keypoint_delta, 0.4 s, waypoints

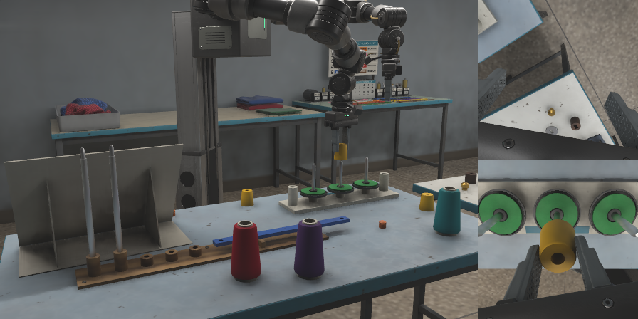R 327 298 1468, 0 100 0, -81 0 -59, 37. L 570 157 1764, 0 100 0, 35 0 94, 110. Camera 485, 0 22 98, 100 2 0

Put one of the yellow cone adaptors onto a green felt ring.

R500507500496499497505499504 L500500500499500500500500499
